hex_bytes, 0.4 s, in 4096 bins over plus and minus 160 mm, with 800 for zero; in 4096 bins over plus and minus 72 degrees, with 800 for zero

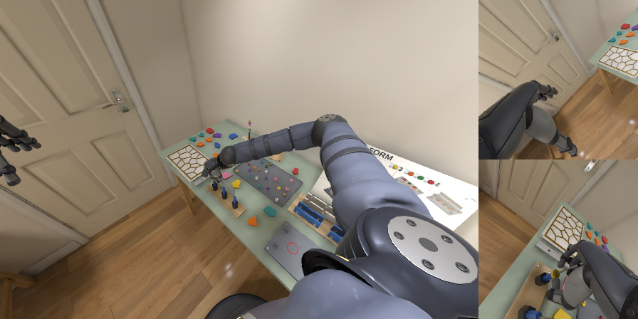R -118 572 478, -1 100 0, -72 0 70, 11, tips 18 28 106, 18 64 108, 6 44 64, -10 43 57, -22 41 52. L -441 224 235, 0 100 0, 51 0 -86, 96, tips 15 12 123, 21 -106 124, 4 -106 125, -13 -107 122, -28 -104 102. Base. Head -31 44. Camera 663, 0 69 72, 100 0 0

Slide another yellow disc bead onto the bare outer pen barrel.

7C47C85088067F682CD967F47FF8007F38247FC8007EC85D8077EF83A7F97FB846800800800800800800000800800800800800800800800800800800800800800800800800800800800
